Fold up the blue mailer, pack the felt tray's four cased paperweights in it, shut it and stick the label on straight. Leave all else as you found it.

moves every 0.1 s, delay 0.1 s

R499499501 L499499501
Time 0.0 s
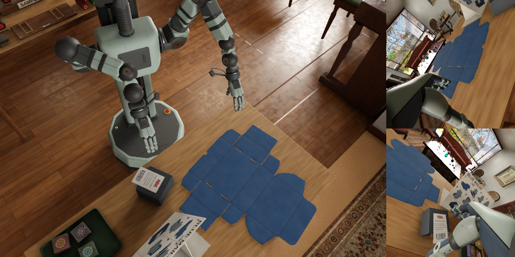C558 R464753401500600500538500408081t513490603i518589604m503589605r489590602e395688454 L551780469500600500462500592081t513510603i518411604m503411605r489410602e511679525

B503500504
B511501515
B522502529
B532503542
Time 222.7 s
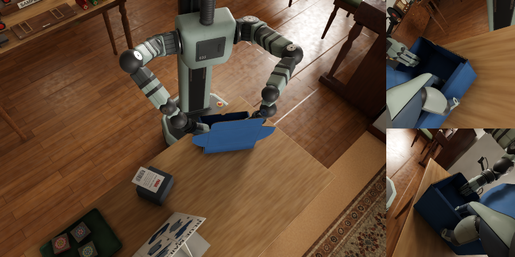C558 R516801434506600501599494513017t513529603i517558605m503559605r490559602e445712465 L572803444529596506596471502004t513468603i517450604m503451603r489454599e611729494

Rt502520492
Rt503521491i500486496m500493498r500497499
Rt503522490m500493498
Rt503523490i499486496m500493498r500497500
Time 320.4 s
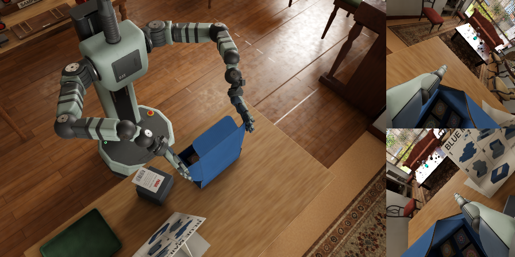C558 R506756383594520528510562422024t547587562i522621582m504627588r485622581e391732402 L549756422460520410424438519026t547413562i522379581m504371586r485377580e534737537

R498499509498502493500 L492499502493497499500r498505505
R498500511498503492500 L490498502491496498500r499505506
R498499511498503491500m500504495 L489498502491497499500
R498500511498503491500m500504494 L489499502491497499500r499504505
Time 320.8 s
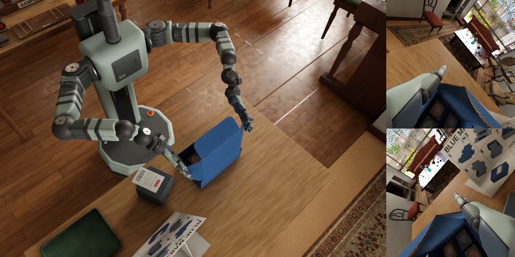C558 R505756385596514524511559420023t547587562i522621582m504625590r485622581e388734402 L547756423465514407422441521026t547413562i522379581m504371586r485378581e535739540

R499500511498504491500m500504495r499497503 L490499501491496499500
R500500511499504491500 L489499500491495499500
R500499511499504491500 L488499500491495499500
R501498510500504493500 L488498499493496500500r500503503
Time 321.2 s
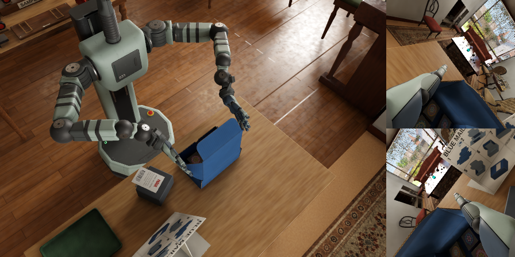C558 R505755389598503518513555417024t547587562i522621582m504627589r485620583e385738401 L544755424472503404419445522026t547413562i522379581m504371586r484379583e535743544

R503497510501505494500r500499502 L488497498495497502500
R505497511502504495500r500499501 L488497497495497503500
R504497510502504496500r500499501 L488497497496496502500r501502501
R504497510502504496500r500495505 L488498497497495502500r500501501
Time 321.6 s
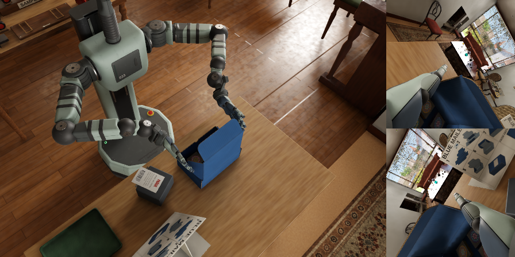C558 R506755393599495511512554417024t547587562i522621582m504627589r485622583e386740401 L540754423478495403419446522026t547413562i522379581m504371586r485381585e535745544

R505497511502504496500r500500499 L488498497497496502500r500500499
R504497510502504497500r500502497 L489498497497497502500r500501501
R504497509502502497500r500503496 L491498497497498503500r499501501
R504498507502501498500r499502496e507506502 L492498496497499503500r499503503
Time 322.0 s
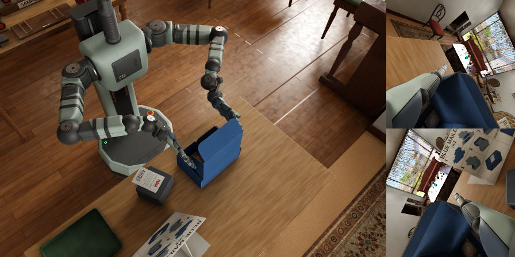C558 R508754396599490504509556418024t547587562i522621582m504627589r486619586e391741401 L536754421484490402419444519026t547413562i522379581m504371586r486379582e535746541

R503499506502501498500r499501497 L492499497498499502500r499503503
R502500506r499501497 L493500498
R502499505501500499500r498501497 L494499498499500501500r498502502
R501499503r498500497
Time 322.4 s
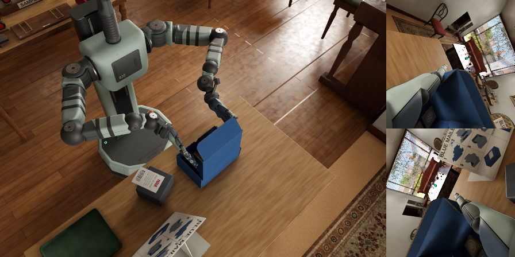C558 R510753399599487502509557419024t547587562i522621582m504627589r486621583e393742402 L533753420486487402420443519026t547413562i522379581m504371586r486379582e535746539

Rr498500497
hold
Rm499500500r498499499 Lr498502503
Rm499502498
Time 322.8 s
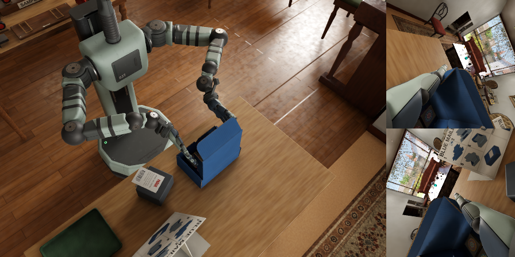C558 R510753399599487502510558419024t547587562i522621582m504627588r485622579e393742402 L532753420486486402421442519026t547413562i522379581m504371586r485378581e535746538

Rr499499501 Lr498503504
R498501502m499502497r499499502 L498501501
R496503504501499499500m500503496r499499503 L496503504r499502503
R494505505501499498500m500502497 L495505506499501501500r499502503
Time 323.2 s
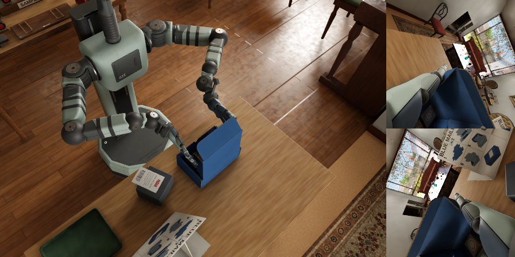C558 R510754399599487502510558419025t547587562i522621582m503628587r485622578e393743402 L532753420486487402421442519026t547413562i522379581m504371586r485379583e535746538

R493505506m500502498r499498503 L494505507498501501500r499503503
R493506506500499498500m500502498r499498503 L494506507r499505505
R493506506500499498500 L494507507498501500500r498500500
R493507506500498497500m500501498r498498503 L494507507497502500500r498498497
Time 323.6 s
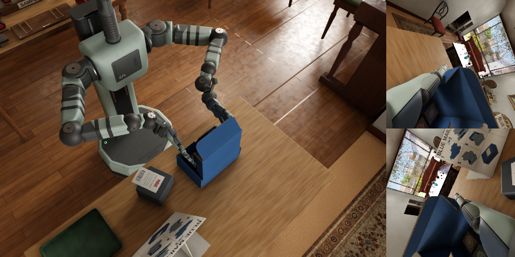C558 R507756402599485504512558419025t547587562i522621582m503629585r485622580e391744401 L530756423486485402421442520026t547413562i522379581m504371586r486382587e535748541

R493508506499498497500r498499501 L495507507497502500500r498496495
R493509506499498497500r499499502 L495509507497502500500r499497496
R493509505499498497500m499500500r501500500 L495510507496502499500r501497496
R493510505499498496500m499500500r501500500 L495510507496502499500m498501501r501497496
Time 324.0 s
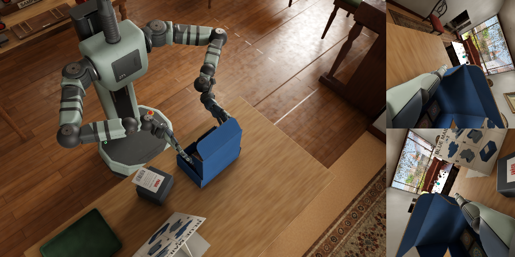C558 R504760404598481506516556419025t547587562i522621582m505629586r484621582e388747401 L528760426483481403421443525026t547413562i522379581m505370585r484382586e535751545

R493511506499498495500m499500499 L495510508496502499500r501497496e498515507
R492511505499498495500m498501499r501501499 L495510508495502499500
R493511503498498496500m499502497 L497510507495502499500
R494509503498498496500m500502498 L498510506496502499500
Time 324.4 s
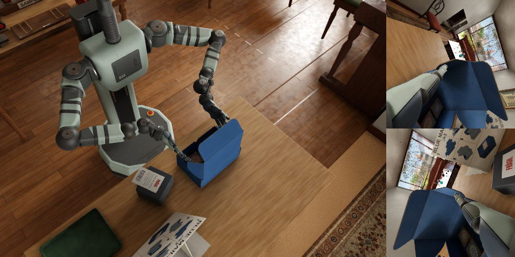C558 R502764406596475509522554418024t547587562i522621582m504628588r485621582e385752401 L526764429480476405421446530025t547413562i522379581m503371586r485381585e534757548

R494509503499498496500m500502497 L498510505497502499500
R495507502499498497500 L498508504497502499500
R496507502499499498500m500501499 L498506504497501499500
R497504501m500499501 L498504503
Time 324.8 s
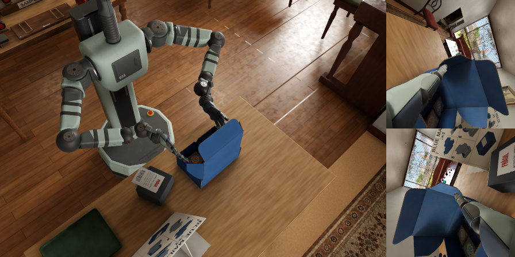C558 R499768407595471513527551418025t547587562i522621582m503630585r485622582e384756401 L526768431477471407422449535025t547413562i522379581m503371586r485381585e533761550

R498502501500499499500
hold
hold
hold
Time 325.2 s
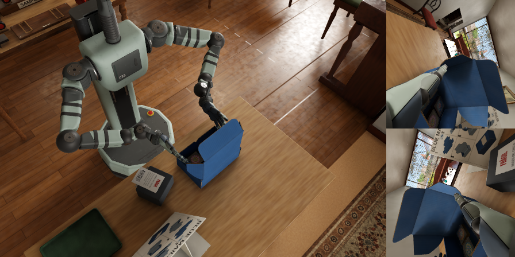C558 R499770408594470514528550418025t547587562i522621582m503629586r485622582e384757402 L525769431476470408421450536025t547413562i522379581m503371586r485381585e533762550

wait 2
R501500500 L500499500500501500500
L501499499
R501499500 Lr500501500
Lr500498497
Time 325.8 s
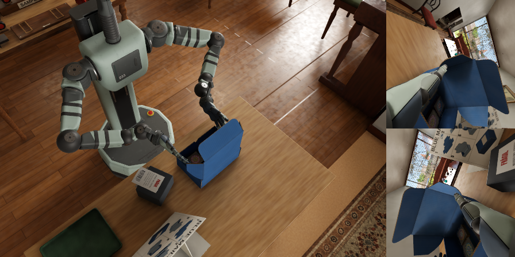C558 R499770407594470514528550418025t547587562i522621582m503629586r485622582e384757402 L526769431476470408422450537025t547413562i522379581m503371586r485381585e533761550

hold
hold
R491493496499500501500 L505493507500500499500
R484487491497500502500 L511488513501501497500
R482487490493498504500 L514487513504502492500
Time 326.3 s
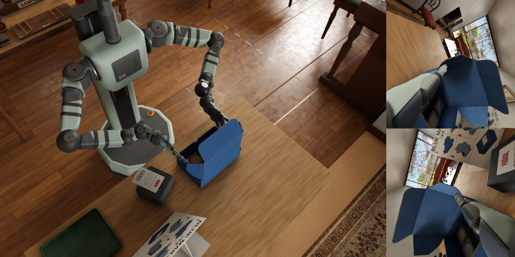C558 R499769406594470514528550418025t547587562i522621582m503629586r485622582e383756401 L527769432475470408422450537025t547413562i522379581m503371586r486381586e533761552

R484491489489497507500 L515490509506503488500
R486493487487497508500 L517493507507503486500
R487494486486496509500 L517494507507503486500
R488494485486496509500 L517494508507504485500
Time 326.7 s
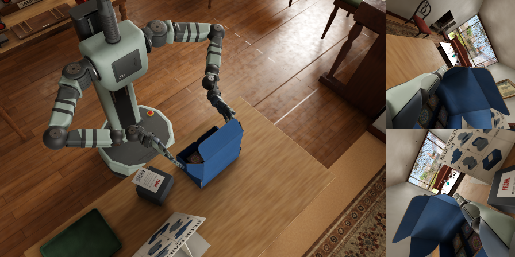C558 R492765402596481521527540412025t547587562i522621582m503629586r485622582e373749401 L534765436468482407416460537025t547413562i522379581m503371586r486381585e533754559

R488494483486496509500 L517494508508504485500
R490495483486496509500 L516495507508504485500
R493495483486497509500 L516495507508504485500
R496496483486497509500 L515496506507503485500
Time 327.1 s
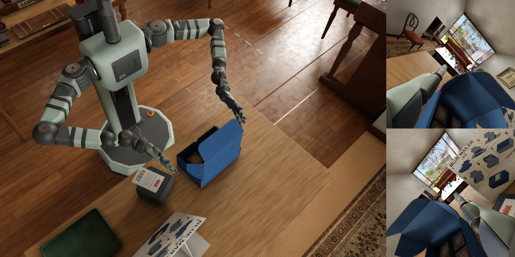C558 R487763395596500529528525407025t547587562i522621582m503629586r485622582e366743402 L541763439461500408411475538025t547413562i522379581m503371586r486381585e533750563

R497497484487497508500 L513497506506503487500
R498498488490497506500 L509498504505503490500
R499498491493498505500 L506498503504502492500
R500498495496499503500 L503498502503501495500
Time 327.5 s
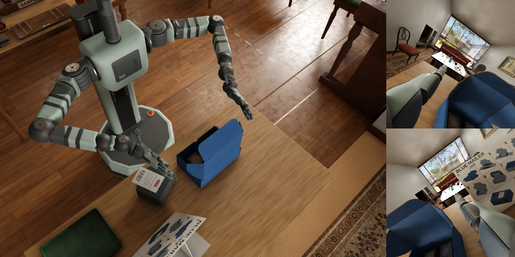C558 R486763388593517531530510405025t547587562i522621582m503629586r485622582e364740403 L547763441458516411409489541025t547413562i522379581m503371586r486381585e532747564

hold
hold
hold
Lt502501501i500501501
Lt515516510i499507508m500505505r500499498
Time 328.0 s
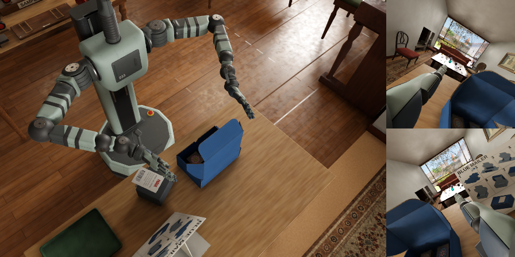C558 R486763387593520532531508405025t547587562i522621582m503629586r485622582e365739403 L548762442458521412409492541025t547413562i522379581m503371586r486381585e532746564

Lt517540526i497517516m500516513r501506505
Lt500563536i496525518m500531517r503518513
Lt464576533m500531513r503524514
Lt451562518i498515508m500520507
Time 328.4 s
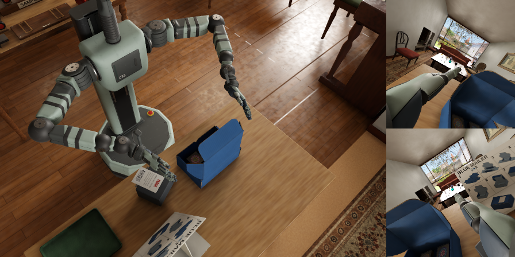C558 R486763387593520532531508405025t547587562i522621582m503629586r485622582e365739403 L548762442458520412409492541043t564448586i519395596m503388599r487390594e532746564

Lt465537504m500510502
Lt485517497r501504500
Lt492507498i500502501r501503500
Rt502498501i500499501 Lt494503499
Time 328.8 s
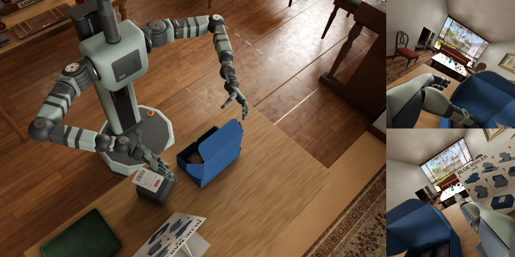C558 R486763387593520532531508405025t547587562i522621582m503629586r485622582e365739403 L548762442458520412409492541081t519508604i518410604m503409605r489408602e532746564

Rt515484510i499492508m500495505r500498502
Rt518460526i497485514m500482514r501491509
Rt500436537i496474519m500473517r503482515
Rt464424533m500468513r503478515
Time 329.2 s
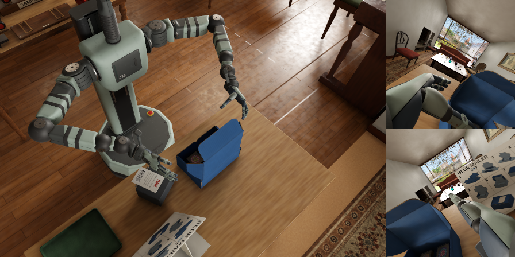C558 R486763387593520532531508405032t561573572i521613589m503622592r486619585e365739403 L548762442458520412409492541081t513511603i518411604m503410605r490410602e532746564

Rt451439518i498483508
Rt465463503i499492503r502485506
Rt484483497
Rt494493498
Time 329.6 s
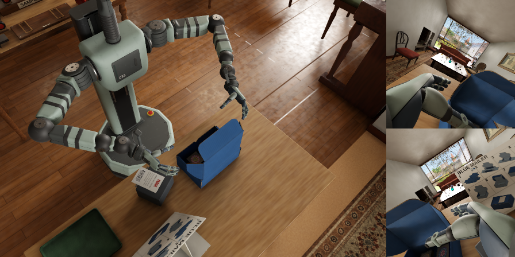C558 R486763387593520532531508405081t521496605i518589604m503591605r489596600e365739403 L548762442458520412409492541081t513511603i518411604m503410605r490410602e532746564

Rt494500500i500499501m500499500 Lm500501500r500501500
R500499497497499502500t496507501i500491502m500495500r500495500 L504499501501501496500t500496501i500504501m500504500r500505500
R503499492491498505500t497511501i500487501m500492500r500492500 L511499501504502491500t500493501i500507501m500508500r500508500
R505499489488497507500t499512500i500486500m500490500r500490500e510496498 L515499500506503488500t500490501i500509501m500510500r500510500
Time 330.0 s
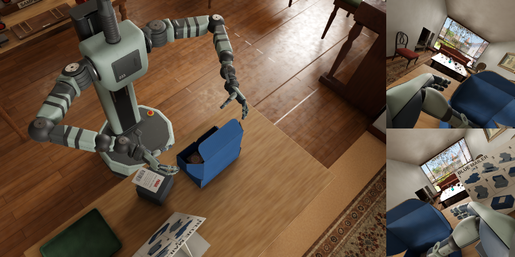C558 R486763386592522532531507405081t513493604i518587605m503589605r490589602e365738403 L549762442458522412409494542081t513510603i518412605m503411605r490412602e532746564

R506499487488497508500t500512500i500490500m500490500r500490500 L515499499507503487500t500490500i500510500m500511500r500510500e503497491
R506499486487497508500t500510500i500495500m500489500r500489500 L514498496507503486500t500489500i500510500m500511500r500510500
R506498486487497509500t500505500i500494500m500489500r500489500 L514498493507504486500t499489500i500510500m500511500
R506497485487497509500t500504500m500495500r500494500 L514496489507504486500t500493500i500503500m500502500r500505500
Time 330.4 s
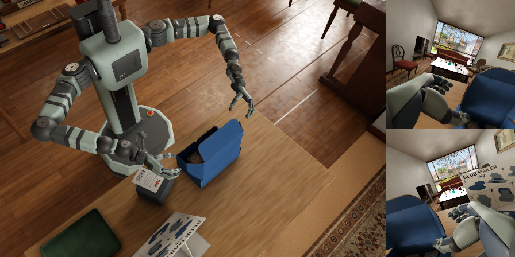C558 R489763380587538530535493407054t513507605i518572605m504576605r490576602e369736402 L555763441460538417411507546060t513497604i517425605m503425605r490425602e533745561

R507498485486496509500m500495500r500496500 L512497487507503485500t501479497i500511499m500506499r500505500
R508498484486496509500t500506500i500498500m500499500 L510498485507504485500t500498500i500502500m500502500r500503500
R509497483487496508500t500501500i500500501m500499500 L509497483507505487500t500494500i500504500m500503500r500502500
R515497483490494507500i500501500m500499500 L509497478507505490500t499507501i500498500
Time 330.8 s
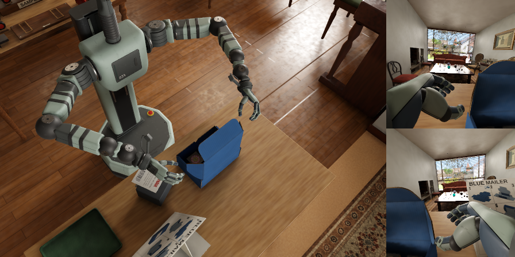C558 R492763373579555526542480412044t513512605i517567605m504569605r490569602e375732402 L561762435465555424418521553036t513482604i517434605m503432605r490431602e535741553

R522498485494493506500t500498500i500501500 L509498474506506493500
R526498491496493505500 L506498473505507495500t500505500
R524498498497493504500 L502499476504507497500
R519498504498494503500 L497497481503506497500
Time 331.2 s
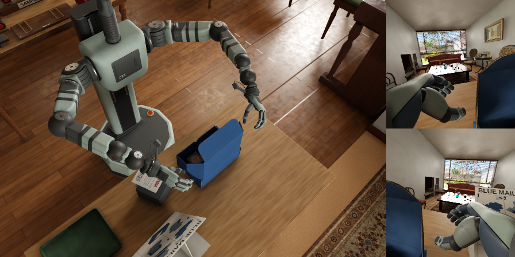C558 R501763367571565527553475419044t513511605i518568605m504568605r490568602e388729403 L565763425465566433426524562043t512488604i517433605m503432605r490431602e534737538

R514498506498496503500 L493498486502505497500
R509498505499497502500 L492498491
hold
L499499500500500500500
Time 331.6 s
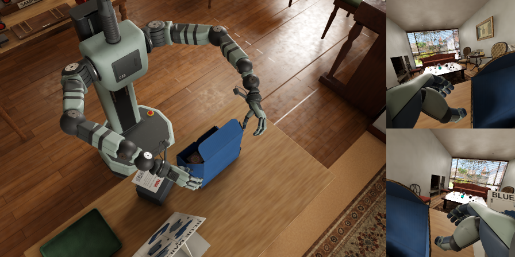C558 R508763368566569530560476424044t513511605i518568605m504568605r490568602e397728405 L563762418463569438432525569044t513489604i517433605m503432605r490431602e533735529

hold
hold
hold
R500499504 L495500500500501500500
R501499507499499500500 L492500500
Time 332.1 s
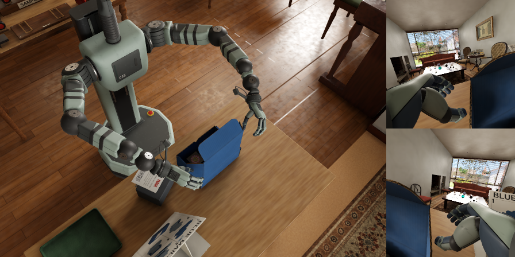C558 R508763368566569530560476424044t513511605i518568605m504568605r490568602e397728405 L563762417462569438432525569044t513489604i517433605m503432605r490431602e533735529

R501499508499497500500 L491499500500503499500
R501499508499495500500 L492498500500505499500
R501500507499493500500 L492499499500507499500
R502500508499491500500 L492499498501508499500
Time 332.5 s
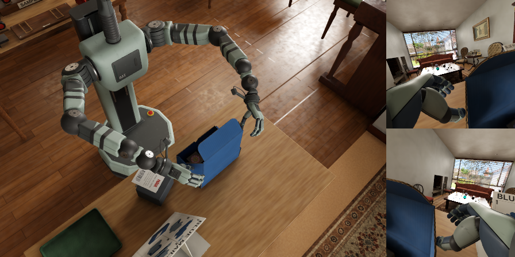C558 R509763371564569532563475427044t512511605i518568605m504568605r490568602e397728405 L560762417460569440435525572044t512489604i517433605m503432605r490431602e533735529

R502499508499491501500 L492499498501509499500
R503499509499491501500 L491499498501510499500
R504499509499490501500t501499500 L490499497500510498500
R504499510498490501500 L489498496500509498500
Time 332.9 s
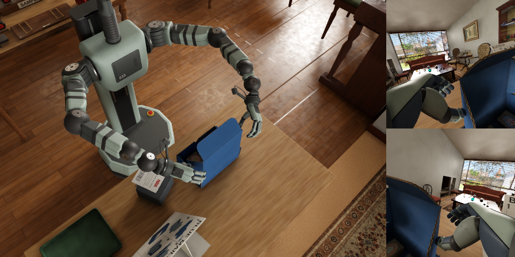C558 R510763374559571539573475436044t512511604i518568605m504568605r490568602e400728405 L557762416454571447446525580044t512489604i517433605m503432605r490431602e532734525

R504499511497491500500 L488499496501509497500t502501500
R504499511497491500500t502499500 L488499497500509497500
R503499510497492499500 L488499498499508497500
R502500510496494499500 L490500499499506496500t503500501
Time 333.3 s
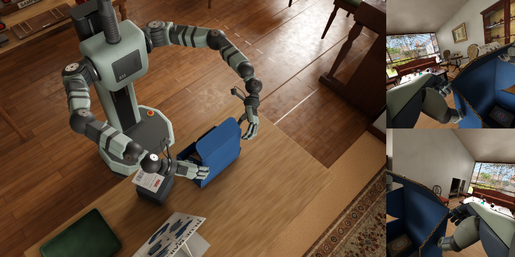C558 R512763378552573545581473449044t511511604i518568605m504568605r490568602e405729407 L553762415450573454459527587044t511489604i517433605m503432605r490431602e530733521

R501500509496495499500t503500500 L492500499499505496500
R500500507497496499500 L492500500499504497500t503500501
R500500504 L495500500499502499500
Rt503501500 Lt504499500
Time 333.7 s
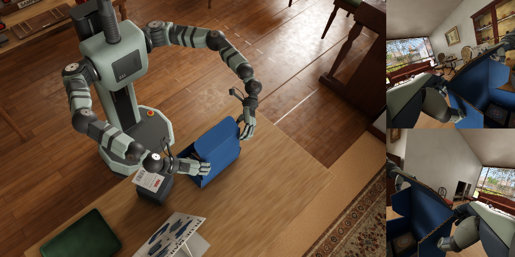C558 R513763381549575545585470457045t512510604i518568605m504568605r490568602e406729407 L550762414450575457467530590045t512490605i517433605m503432605r490431602e530733520

hold
Rt504501501
hold
R498500503499500499500 L497500502499499499500t503499500
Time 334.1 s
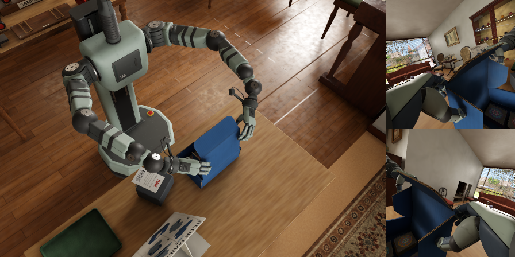C558 R513763381549575545585470457045t512511604i518568605m504568605r490568602e406730407 L550763414449575457468530590045t512490605i517433605m503432605r490431602e530733519

R496501506496500497500 L494501505497499496500
R494501508494500495500 L492502508494500494500e507510516
R492502509493501494500 L492502509493500494500
R493503509493501494500e486506495 L493503509494499494500
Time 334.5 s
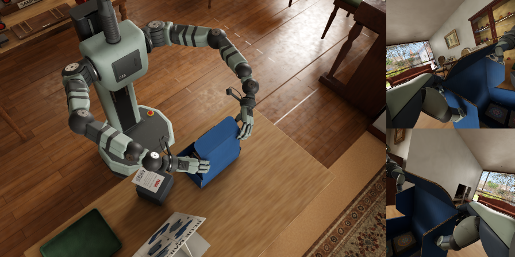C558 R512764383552575541584464459045t513511605i518568605m504568605r490568602e402729406 L548763415453575453469536588044t513489605i517432605m503432605r490431602e532735525

R493504508493500495500t502501499i500499500 L492503508494499494500
R493504508493500495500 L492503508494499493500
R493503508493501495500t501500499 L492504507494499493500
R493504508493501495500 L492505507494499494500t501499499
